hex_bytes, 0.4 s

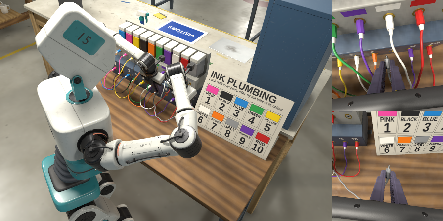R 126 862 942, 27 93 26, 69 0 -73, 13. L -7 981 1196, 23 93 30, 79 0 -61, 13. Base. Camera 1071, 2 69 73, 100 -3 0

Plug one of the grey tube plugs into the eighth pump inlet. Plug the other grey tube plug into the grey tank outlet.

7FF7F5801800800800FFF7B889E958800800800FFF800800800
